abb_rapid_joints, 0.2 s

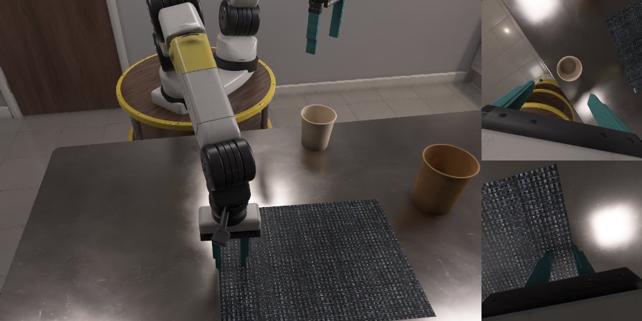R joints 37 45 1 70 -9 60 16, 594 -553 913, 0 0 -100, -75 -67 0, 40. L joints -35 18 -3 85 -7 82 33, 509 -64 1195, 0 0 -100, 0 -100 0, 110. Camera 892 -911 1577, -46 61 -65, 80 60 -1
T_ROB_R: MoveAbsJ [37.1,44.6,1.0,69.6,-9.2,60.4,16.0], vmax, fine, tool0;
T_ROB_R: g_MoveTo 40.3;
T_ROB_L: MoveAbsJ [-35.0,18.0,-3.0,84.5,-7.0,82.5,33.2], vmax, fine, tool0;
T_ROB_L: g_MoveTo 110.0;

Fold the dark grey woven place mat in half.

T_ROB_R: MoveAbsJ [37.1,44.5,0.9,69.9,-9.2,60.2,16.0], vmax, fine, tool0;
T_ROB_R: g_MoveTo 33.3;
T_ROB_L: MoveAbsJ [-35.0,17.9,-3.0,84.6,-7.0,82.5,33.2], vmax, fine, tool0;
